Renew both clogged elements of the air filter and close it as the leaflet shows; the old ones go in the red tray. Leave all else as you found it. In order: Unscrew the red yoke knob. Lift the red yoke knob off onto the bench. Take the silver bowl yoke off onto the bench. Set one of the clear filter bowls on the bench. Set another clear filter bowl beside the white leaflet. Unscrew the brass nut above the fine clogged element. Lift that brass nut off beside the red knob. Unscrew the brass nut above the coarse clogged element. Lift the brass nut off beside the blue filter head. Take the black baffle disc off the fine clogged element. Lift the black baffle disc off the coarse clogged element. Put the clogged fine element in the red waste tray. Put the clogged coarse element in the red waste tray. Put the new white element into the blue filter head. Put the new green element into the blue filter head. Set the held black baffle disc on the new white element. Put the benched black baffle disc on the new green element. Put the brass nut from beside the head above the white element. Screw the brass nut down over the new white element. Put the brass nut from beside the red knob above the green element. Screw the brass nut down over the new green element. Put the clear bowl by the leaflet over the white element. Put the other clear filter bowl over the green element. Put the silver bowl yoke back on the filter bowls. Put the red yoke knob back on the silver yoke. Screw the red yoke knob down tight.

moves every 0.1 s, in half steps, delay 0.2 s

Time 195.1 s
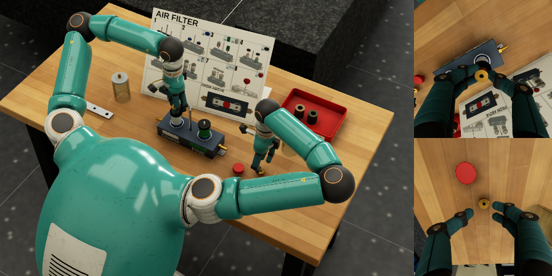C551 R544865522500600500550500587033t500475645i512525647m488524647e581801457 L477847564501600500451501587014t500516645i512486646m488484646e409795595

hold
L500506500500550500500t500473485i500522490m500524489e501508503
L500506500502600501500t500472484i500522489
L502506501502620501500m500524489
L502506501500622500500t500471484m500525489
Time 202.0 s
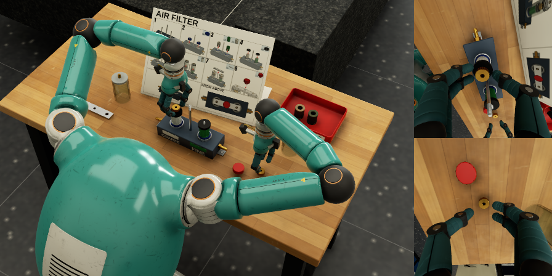C551 R544865522500600500550500587033t500475645i512525647m488524647e581801457 L478848564500600500556500583033t500526645i512475647m488476646e411800597

L498500499500380500500t500489500i500512500m500511500e490470491
L500498500500388500500t500491497i500507498m500507498
L500498500500428500500t500498500i500502500m500502500
Lt500498500i500502500m500501500
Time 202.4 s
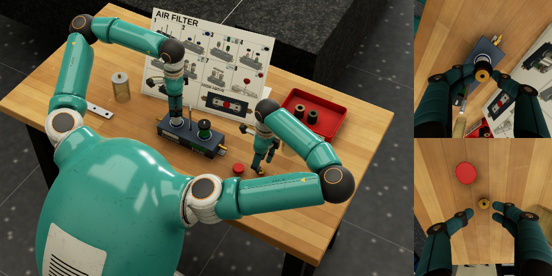C551 R544865522500600500550500587033t500475645i512525647m488524647e581801457 L478848564501600500462500593019t500519645i512483646m488483646e410794595

L500500500500496500500t500482494i500514496m500513496
Lt500469483i500525489m500525489
L500500500500508500500t500464477i500530485m500529486
L501500498500550500500t500466479i500527486m500526487
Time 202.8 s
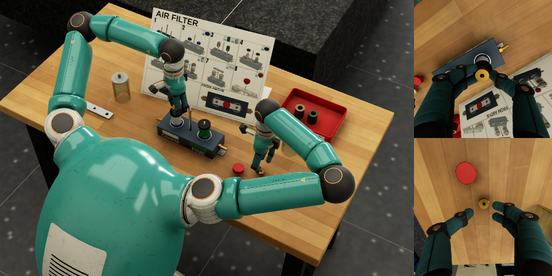C551 R544865522500600500550500587033t500475645i512525647m488524647e581801457 L478848564500600500452500587015t500517645i512484646m488485646e410794595

L503500499500594500500t500467480i500527487m500527487
L503500499500616500500t500468481i500525488m500526487
L503500499500622500500
L503500499500624500500t500469481i500524488e506520506
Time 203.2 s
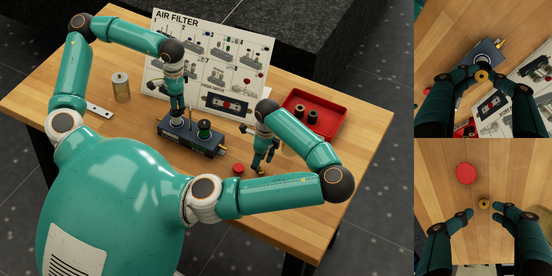C551 R544865522500600500550500587033t500475645i512525647m488524647e581801457 L478848564500600500495500600013t500515644i512486645m488485646e410798596

L503500499500624500500t500469482m500526488
L501500496500622500500i500524489
L501500496500620500500t500476488i500518492m500520492
L501500496500622500500t500491497i500506498m500507498
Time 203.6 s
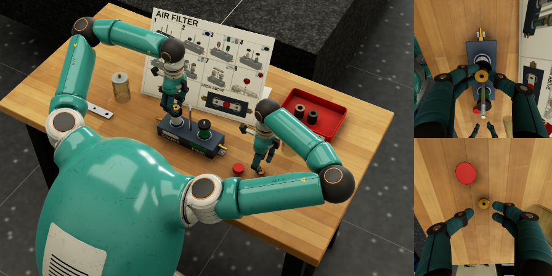C551 R544865522500600500550500587033t500475645i512525647m488524647e581801457 L478848564500600499575500566013t500515644i512486645m488485646e412803597

L499500497500614500500t500501500i500499500m500499500
L499500497500572500500t500502500i500498500m500498500
L501502498500518500500t500502500i500497500m500497500
L500502500500454500500t500503500i500497500m500496500e492484498
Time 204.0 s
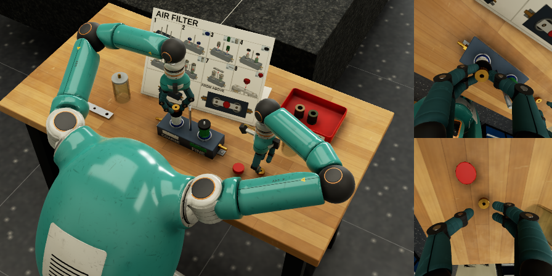C551 R544865522500600500550500587033t500475645i512525647m488524647e581801457 L478848564500600499599500489017t500518645i512484646m488484646e414808598

L499500502500404500500t500506500i500493500m500493500
L499498502500382500500t500506500i500493500
L499500502500380500500i500495500
L499500502500380500500
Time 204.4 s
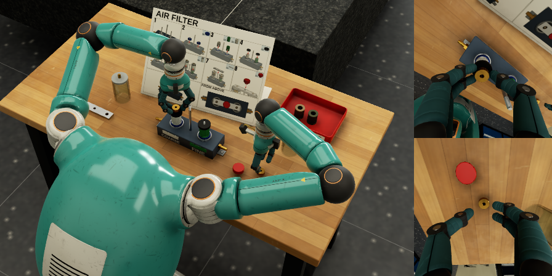C551 R544865522500600500550500587033t500475645i512525647m488524647e581801457 L478848564500600499595500531027t500522645i512479646m488478646e413804598

L499500502500380500500
L497500501500380500500e490472493
L497500501500380500500t500497500i500503500m500503500
L498500499500380500500t500489500i500511500m500511500
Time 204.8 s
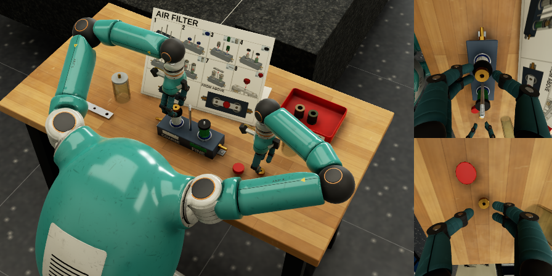C551 R544865522500600500550500587033t500475645i512525647m488524647e581801457 L478848564500600500536500593033t500525645i512475646m488476646e411799596

L498500499500388500500t500494501i500505501m500505501
L498498499500428500500t500491497i500507498m500507498
R500500500 L498498499500482500500t500478489i500517493m500517493
L500500500500546500500t500469482i500525488m500525488
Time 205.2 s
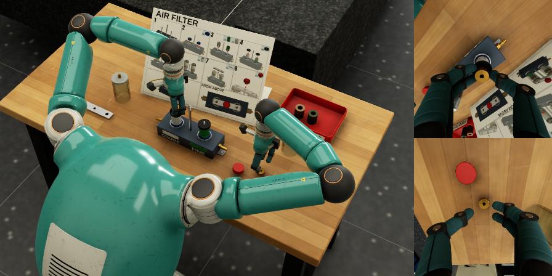C551 R544865522500600500550500587033t500475645i512525647m488524647e581801457 L478848564501600500456500590020t500519646i512482647m488482647e409795595

L502500501500594500500e503514505
L502498501500616500500t500470483i500523490m500525489
L504498499500620500500t500469482i500524489m500526488
L503498499500622500500t500467479i500525488m500529486
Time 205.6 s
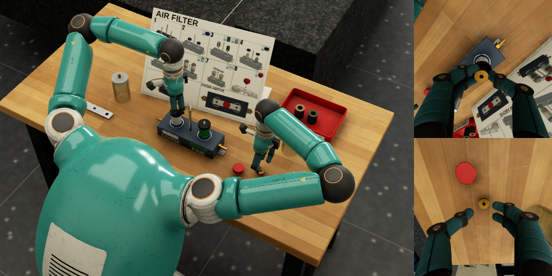C551 R544865522500600500550500587033t500475645i512525647m488524647e581801457 L478848565501600500507500600013t500515644i512486645m488484645e410798596

L503498499500622500500
L501498496500622500500
L501498496500620500500t500474486i500519492m500522491e510516503
L499498496500620500500t500491497i500507498m500508498
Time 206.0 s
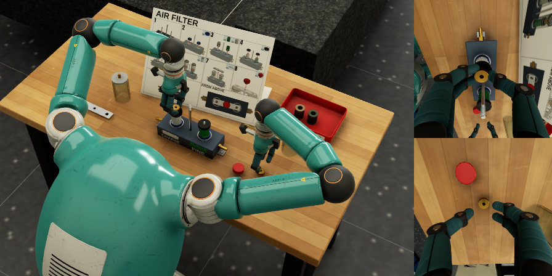C551 R544865522500600500550500587033t500475645i512525647m488524647e581801457 L478848564500600499575501566013t500515644i512486645m488484645e412804598

L499498496501614498500t500501500i500499500m500499500
L499500497500572500500t500502500i500498500m500498500
L498500499500518500500t500502499i500497499m500497499
L498500499500454500500t500503500i500496500m500496500
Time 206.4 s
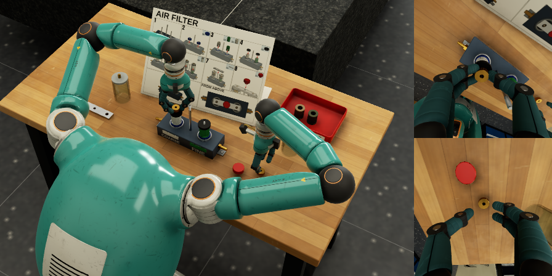C551 R544865522500600500550500587033t500475645i512525647m488524647e581801457 L478848564500600499599500486018t500518644i512484646m488483646e414807598

L500500500500404500500t500506500i500493500m500494500
L499500502500382500500t500507501i500493501m500495501
L499500502500380500500t500504501i500495501e487470494
L499500502500380500500
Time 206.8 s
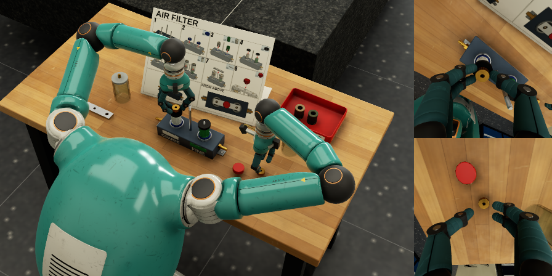C551 R544865522500600500550500587033t500475645i512525647m488524647e581801457 L478848564500600499595500531027t500522644i512479645m488478646e413805598

L499498502500380500500
L498500499500380500500m500499500
L498500499500380500500t500497500i500503500m500504500
L498500499500378500500t500489500i500511500m500510500
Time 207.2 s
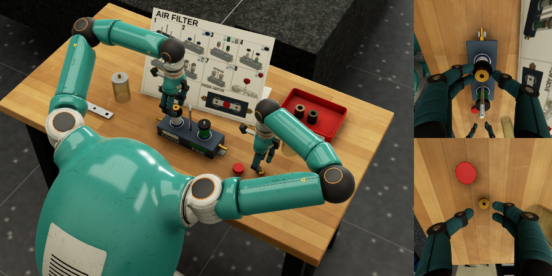C551 R544865522500600500550500587033t500475645i512525647m488524647e581801457 L478848564501600500536500593032t500525645i512476646m488476646e411799596

L498500499500388500500t500491497i500507498m500507498e492474491
L497500501500430500500t500499500i500501500m500502500
L500498500500482500500t500498500i500501500m500502500
L500498500500546500500t500483494i500513496m500514496
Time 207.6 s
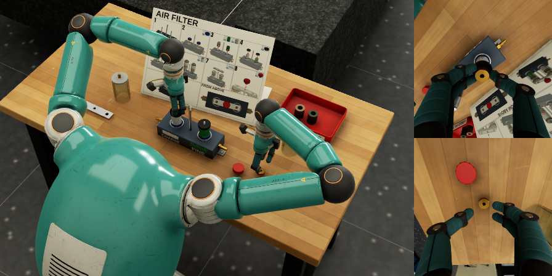C551 R544865522500600500550500587033t500475645i512525647m488524647e581801457 L478848564501600500456500590018t500518644i512483646m488483646e409795595

L502500501500596500500t500470485i500524491m500524490
L502502501500616500500t500474486i500520492m500521491
L503500499500620500500t500474486i500519492m500522490e506520506
L503500499500620500500t500472484i500520491m500524489
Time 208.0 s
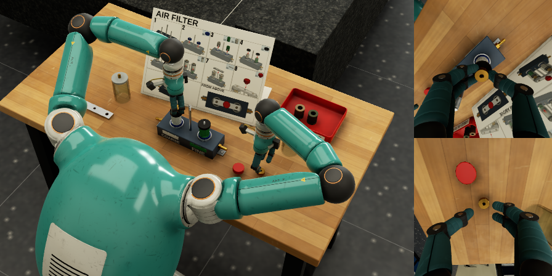C551 R544865522500600500550500587033t500475645i512525647m488524647e581801457 L478848564501600500496500600014t500516644i512486645m488484646e410798596

L503500497500622500500t500469481i500523489m500526487
L503500497500622500500t500468481m500527487
L501500496500622500500t500475487i500518492m500521491
L501500496500620500500t500491497i500506498m500507498e510516503
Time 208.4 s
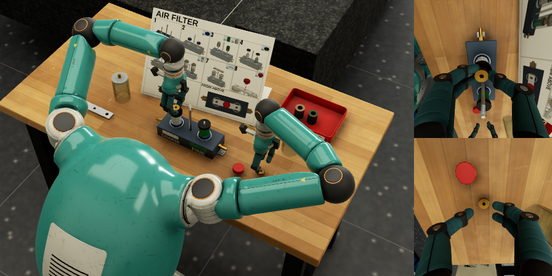C551 R544865522500600500550500587033t500475645i512525647m488524647e581801457 L478848564500600499575500566013t500515644i512486645m488484646e412803598

L501500496500612500500t500501500i500499500m500499500
L499500496500572500500t500502500i500498500m500498500
L499502497500518500500t500503500i500497500m500497500
L500502500500454500500t500503500i500497500m500496500
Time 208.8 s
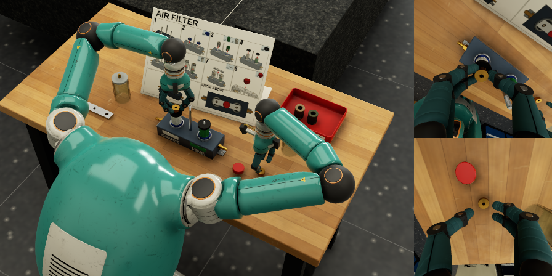C551 R544865522500600500550500587033t500475645i512525647m488524647e581801457 L478848564500600499599500489017t500517645i512484646m488483646e414807598

L499502502500404500500t500506500i500493500m500494500
L499500502500384500500t500506500i500493500
L499498502500380500500i500495500
L499498502500378500500t500502501i500498501
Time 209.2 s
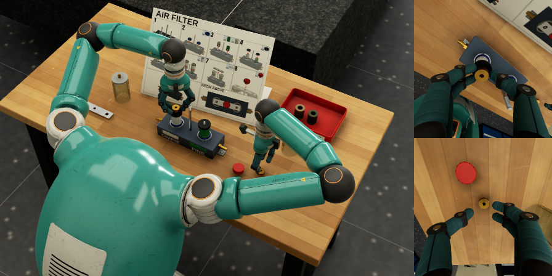C551 R544865522500600500550500587033t500475645i512525647m488524647e581801457 L478848564500600499595500531027t500522645i512479646m488478646e413804598

L497498501500378500500m500499500e490468491
L497500501500380500500
L498500499500380500500t500496500i500503500m500504500
L498500499500380500500t500489500i500511500m500511500
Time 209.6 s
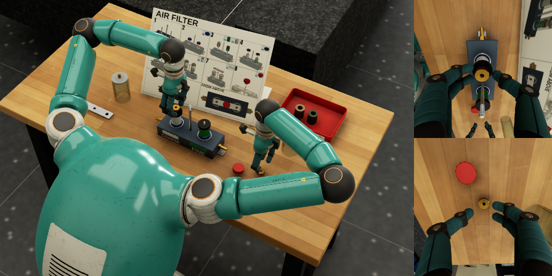C551 R544865522500600500550500587033t500475645i512525647m488524647e581801457 L478848564501600499536500593033t500525646i512475647m488476646e411799596

L499500502500388500500t500490497i500507498m500507498
L500500500500428500500t500497500i500502500m500502500
L500500500t500497499i500502499m500502499
Lt500482493i500514496m500513496
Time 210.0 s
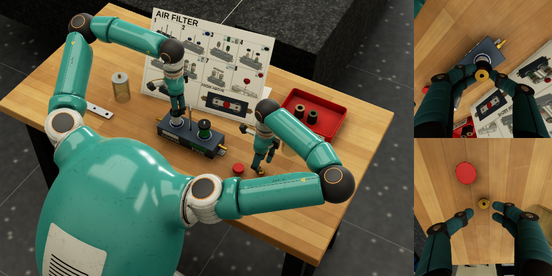C551 R544865522500600500550500587033t500475645i512525647m488524647e581801457 L478848564501600500456500590018t500518645i512482646m488483646e410795595

Lt500468483i500525490m500524490
L500500500500508500500t500463476i500530485m500529486
L500500500500550500500t500465478i500529486m500527487
L503500499500594500500t500467479i500528487e505516506
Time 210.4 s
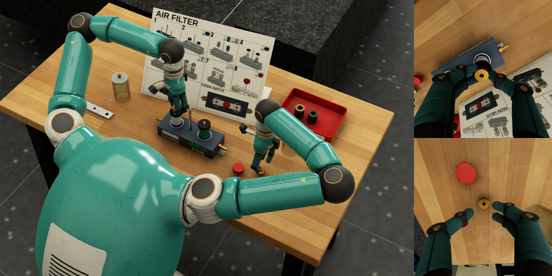C551 R544865522500600500550500587033t500475645i512525647m488524647e581801457 L478848564501600500453500588014t500515645i512484646m488485645e409795595

L503498499500616500500t500468480i500526487m500526487
L503498499500620500500t500468481i500526488m500525488
L501498498500622500500i500525488
L501498498500622500500t500469481e509520505
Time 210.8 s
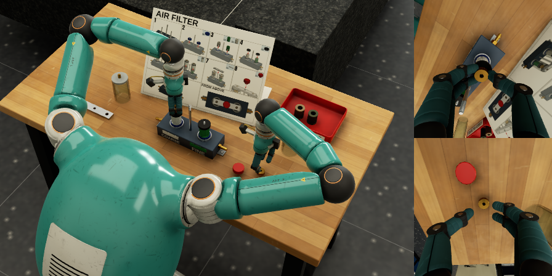C551 R544865522500600500550500587033t500475645i512525647m488524647e581801457 L478848565501600499518500598013t500515644i512484646m488485645e411800597

L501500498500622500500
L501500498502620501500t500476487i500519492m500519492
L499500497500620500500t500491497i500507498m500507498
L499498497500612500500t500501500i500499500m500499500e505516504
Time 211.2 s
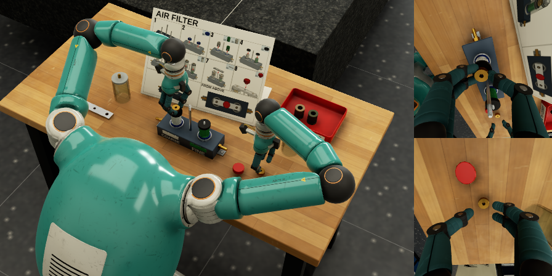C551 R544865522500600500550500587033t500475645i512525647m488524647e581801457 L478848564500600499588501547013t500515644i512484646m488485645e413805598

L498500499501570498500t500502500i500498500m500498500
L500500500501518498500t500502500i500497500m500497500e495484496
L499500502500454500500t500503500i500496500m500496500e487468494
L499500502500406500500t500506500i500494500m500493500
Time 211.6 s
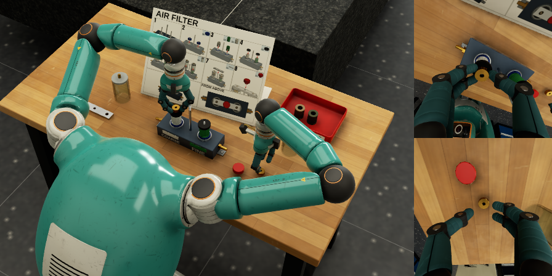C551 R544865522500600500550500587033t500475645i512525647m488524647e581801457 L478848564500600499599500486019t500519645i512482646m488483646e414806598

L499500502500384500500t500506500
L499500502500380500500e490472493
L499498502500380500500m500498500
L500498500500380500500m500499500
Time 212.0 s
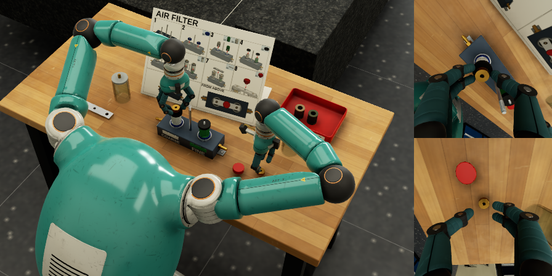C551 R544865522500600500550500587033t500475645i512525647m488524647e581801457 L478848564500600500586500551030t500524645i512477646m488477646e411800597

L498500499500378500500m500500501
L498500499500378500500t500497501i500503501m500503501e490472491
L498500499500380500500t500489500i500511500m500511500
L498500499500388500500t500496499i500503499m500503499
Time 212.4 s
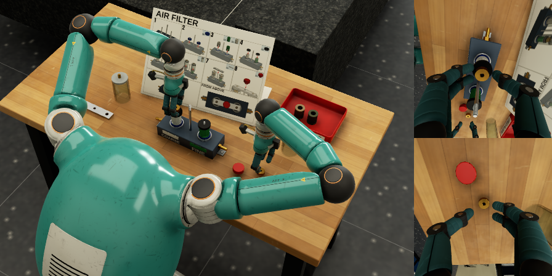C551 R544865522500600500550500587033t500475645i512525647m488524647e581801457 L478848564500600500514500599032t500525645i512476646m488476646e410794595

L498500499500430500500t500483494i500513496m500513496
L498500499500484500500t500501500i500505500m500504500
L500500500500546500500t500501501i500499501m500499501
L502498501500594500500t500486495i500509497m500509497
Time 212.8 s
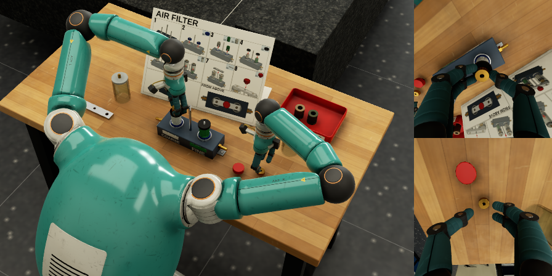C551 R544865522500600500550500587033t500475645i512525647m488524647e581801457 L478848564500600500453500588016t500517644i512484645m488483645e409791594

L502500501500616500500t500470484i500520490m500520490e506522508
L502502501498620499500t500464477i500527486m500528486
L503500499500622500500m500526487
L501500498500622500500t500466478i500528486m500528486e509518505
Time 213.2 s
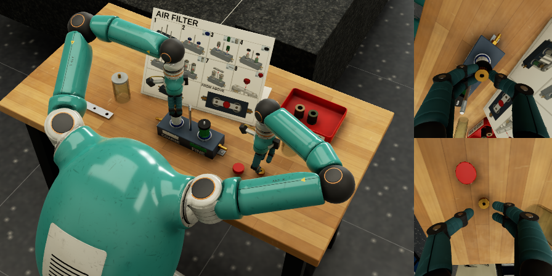C551 R544865522500600500550500587033t500475645i512525647m488524647e581801457 L478848564501600500518500598014t500516644i512485645m488485645e410796596

L501500498500620500500m500527487
L499498497500620500500t500473486i500522491m500521491
L498500499500622500500t500490496i500508497m500507497
L500500500500612500500t500501500i500499500m500499500
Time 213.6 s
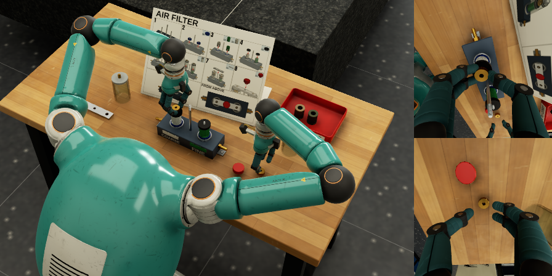C551 R544865522500600500550500587033t500475645i512525647m488524647e581801457 L478848564500600499588500548013t500515644i512485645m488485645e412801597

L500500500501570498500t500502500i500498500m500498500
L500500500501518498500t500503500i500497500m500497500
L500500500500454500500t500503500i500496500m500497500
L500500500500406500500t500506500i500494500m500494500e494476494
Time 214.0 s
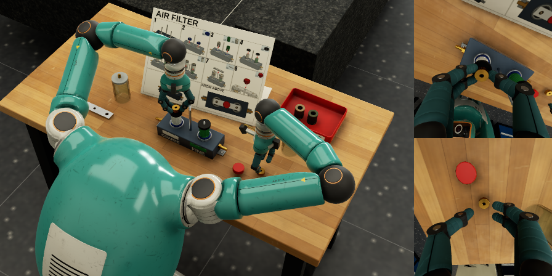C551 R544865522500600500550500587033t500475645i512525647m488524647e581801457 L478848564500600499599500486019t500518644i512482646m488482646e413805598

L499498502500384500500t500506501i500495501m500495501
L499498502500380500500
L499500502500378500500
L497500501500378500500i500499500m500499500e492474491
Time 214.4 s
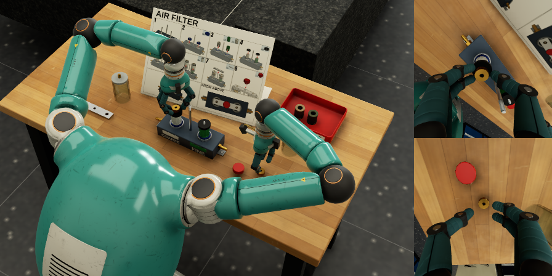C551 R544865522500600500550500587033t500475645i512525647m488524647e581801457 L478848564500600499586500551030t500524645i512477646m488477646e411800597

L497500501500380500500
L498500499500380500500t500496500i500504500m500504500
L498500499500380500500t500492500i500508500m500508500e493472489
L498500499500388500500t500490497i500508498m500507498
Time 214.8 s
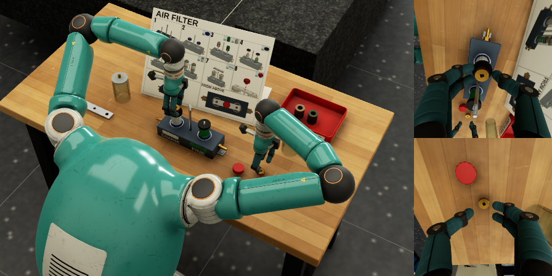C551 R544865522500600500550500587033t500475645i512525647m488524647e581801457 L478848564501600500503500600031t500524645i512476647m488477646e410795595

L498500499500430500500t500498500i500502500m500502500
L500500500498482499500i500504500m500504500
L500500500498546499500t500491497i500506498m500507498
L502500501500594500500t500476489i500518493m500518493
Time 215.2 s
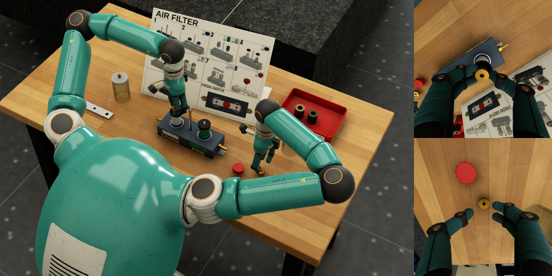C551 R544865522500600500550500587033t500475645i512525647m488524647e581801457 L478848564500600501453500588020t500519645i512482646m488482646e409791594

L502502501500616500500t500465478i500527486m500527486e506520508
L502500501500620500500t500466478i500527486m500527486
L503498499500620500500t500466479i500528486m500528486
L501498498500620500500
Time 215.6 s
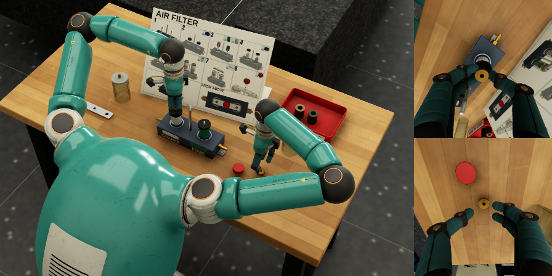C551 R544865522500600500550500587033t500475645i512525647m488524647e581801457 L478848564501600499518501598014t500515644i512485645m488485645e410796595

L501498498501622498500
L501498498501622498500t500474486i500522490m500522490e507518504
L501498498502622501500t500491496i500508497m500508497
L499498497502612501500t500501500i500499500m500499500
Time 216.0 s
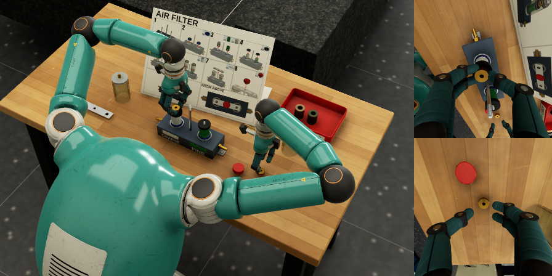C551 R544865522500600500550500587033t500475645i512525647m488524647e581801457 L478848564500600499588500547013t500515644i512485645m488485645e412801597

L500498500500570500500t500502500i500498500m500498500
L500500500500518500500t500502500i500497500m500497500
L500500500500454500500t500503500i500496500m500496500
L500500500500404500500t500506500i500494500m500494500
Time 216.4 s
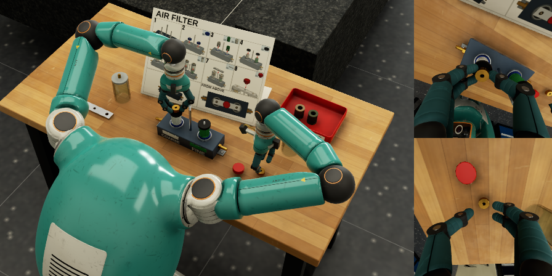C551 R544865522500600500550500587033t500475645i512525647m488524647e581801457 L478848564499600499599501485019t500518644i512483646m488483646e413804598

L499500502500384500500t500506501i500495501m500495501e487472494
L497500503500380500500t500504501i500496501m500496501
L497500501500380500500
L499500502500380500500
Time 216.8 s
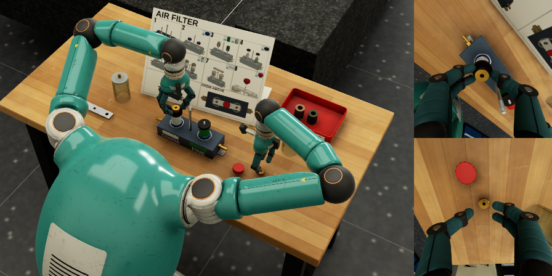C551 R544865522500600500550500587033t500475645i512525647m488524647e581801457 L478848564500600499586500551030t500524645i512478646m488477646e411799596

L499500502500380500500i500499500
L500498500500378500500t500497500i500504500m500504500e490472491
L499500497500380500500t500489500i500511500m500511500
L498500499500388500500t500491498i500507498m500507498
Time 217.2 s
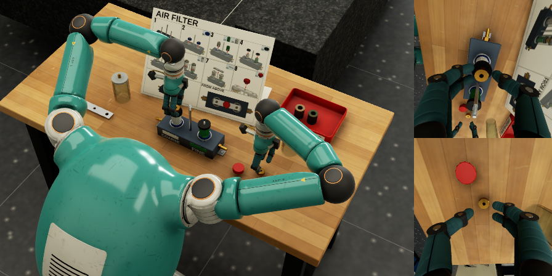C551 R544865522500600500550500587033t500475645i512525647m488524647e581801457 L478848565500600500515500599032t500525645i512476647m488476647e410795595

L498500499500428500500t500499500i500502500m500502500
Lt500497499i500504499m500503499
L500500500500496500500t500482493i500515495m500515495
Lt500468483i500526489m500526489
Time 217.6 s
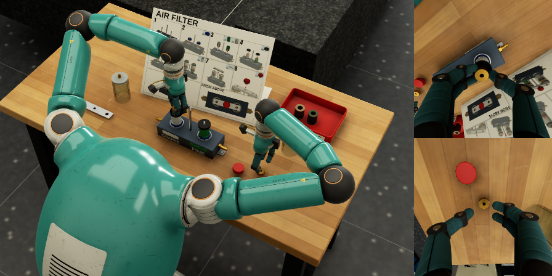C551 R544865522500600500550500587033t500475645i512525647m488524647e581801457 L478848564501600500452500588020t500519645i512482646m488482646e409792594

L500500500500508500500t500464477i500529485m500530485
L502500501500550500500t500466478m500528485
L502500501500596500500t500467479i500528486m500527486
L503498499500616500500t500468480i500527486m500526487e506520508
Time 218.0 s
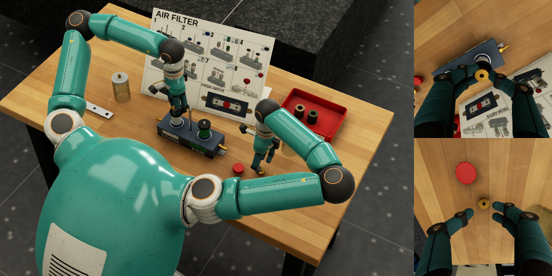C551 R544865522500600500550500587033t500475645i512525647m488524647e581801457 L478848564501600500465500594013t500515644i512485646m488485646e409793594

L503498499500620500500t500468481
L501500498500622500500
L501500498500622500500e508522507
L501498498501620498500
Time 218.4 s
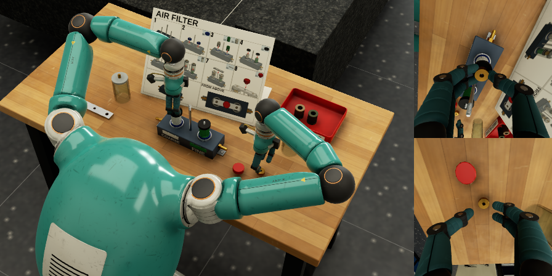C551 R544865522500600500550500587033t500475645i512525647m488524647e581801457 L478848564500600499539501592013t500515644i512485646m488485646e411798596

L501498498501620498500t500475487i500521491m500520491
L501498498500622500500t500491497i500508498m500507498
L501498498500614500500t500501500i500499500m500499500e510516503
L500498500501570498500t500502500i500498500m500498500
